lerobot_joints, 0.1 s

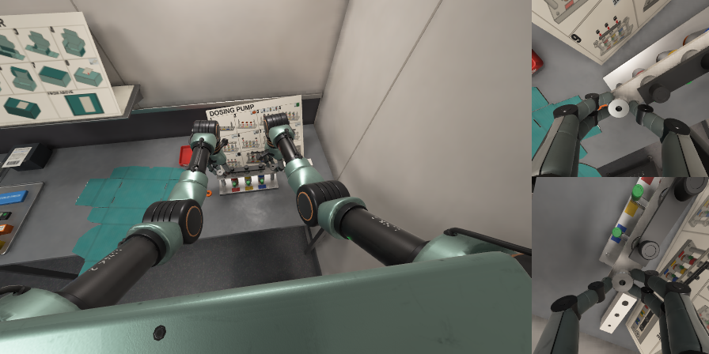R joints 42 -14 46 -10 -88 -23, 614 -105 118, 0 0 -100, 84 54 0, 20, tips 0 -18 145, 12 22 147, -12 17 146. L joints 41 -12 48 -10 -89 63, 613 120 117, 0 1 -100, -58 -81 -1, 21, tips 0 19 145, 12 -18 147, -12 -20 147. Torso joints 908. Base. Head -7 57. Camera 127 -10 806, 54 -7 -84, -13 -99 0
{"right_j1.pos": 41.5, "right_j2.pos": -13.8, "right_j3.pos": 45.8, "right_j4.pos": -10.5, "right_j5.pos": -87.9, "right_j6.pos": -22.9, "right_grip.pos": 16, "right_thumb_x.pos": 0.0, "right_thumb_y.pos": -18.1, "right_thumb_z.pos": 144.9, "right_index_x.pos": 11.5, "right_index_y.pos": 21.6, "right_index_z.pos": 146.7, "right_middle_x.pos": -11.5, "right_middle_y.pos": 17.1, "right_middle_z.pos": 146.2, "left_j1.pos": 40.5, "left_j2.pos": -12.3, "left_j3.pos": 47.8, "left_j4.pos": -9.7, "left_j5.pos": -88.8, "left_j6.pos": 62.5, "left_grip.pos": 17, "left_thumb_x.pos": 0.0, "left_thumb_y.pos": 19.3, "left_thumb_z.pos": 145.4, "left_index_x.pos": 11.5, "left_index_y.pos": -17.8, "left_index_z.pos": 146.6, "left_middle_x.pos": -11.5, "left_middle_y.pos": -20.1, "left_middle_z.pos": 146.6, "t1.pos": 908.5, "forward.pos": 0.0, "left.pos": 0.0, "turn_left.pos": 0.0, "pan.pos": -7.2, "tilt.pos": 57.1}

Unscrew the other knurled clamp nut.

{"right_j1.pos": 41.2, "right_j2.pos": -14.0, "right_j3.pos": 46.3, "right_j4.pos": -10.5, "right_j5.pos": -88.4, "right_j6.pos": -22.6, "right_grip.pos": 5, "right_thumb_x.pos": 0.0, "right_thumb_y.pos": -8.0, "right_thumb_z.pos": 140.9, "right_index_x.pos": 11.5, "right_index_y.pos": 11.6, "right_index_z.pos": 143.7, "right_middle_x.pos": -11.5, "right_middle_y.pos": 9.6, "right_middle_z.pos": 143.7, "left_j1.pos": 40.2, "left_j2.pos": -12.3, "left_j3.pos": 48.5, "left_j4.pos": -9.7, "left_j5.pos": -89.0, "left_j6.pos": 62.3, "left_grip.pos": 5, "left_thumb_x.pos": 0.0, "left_thumb_y.pos": 8.3, "left_thumb_z.pos": 141.6, "left_index_x.pos": 11.5, "left_index_y.pos": -9.1, "left_index_z.pos": 143.7, "left_middle_x.pos": -11.5, "left_middle_y.pos": -10.8, "left_middle_z.pos": 143.7, "t1.pos": 908.6, "forward.pos": -0.1, "left.pos": -0.1, "turn_left.pos": 0.0, "pan.pos": -7.2, "tilt.pos": 57.1}
